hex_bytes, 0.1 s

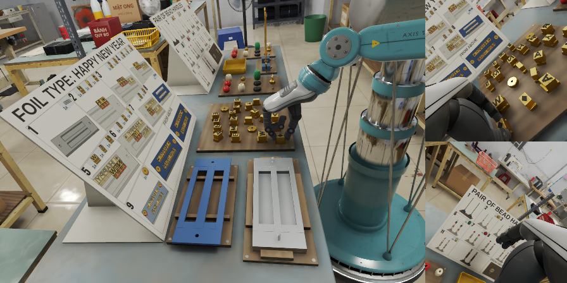R 78 60 954, 0 100 0, -92 0 38, 96, tips 15 -12 123, 21 106 124, 4 106 125. L 114 357 520, 0 100 0, 99 0 -13, 5, tips 16 -33 124, 16 -60 125, 6 -44 69. Base. Camera 379, -7 56 82, 99 13 0

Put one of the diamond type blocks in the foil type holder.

800800800800800800000800800800800800800800800800800800800800800800FFF8008008008008008008017FE7E2800800800
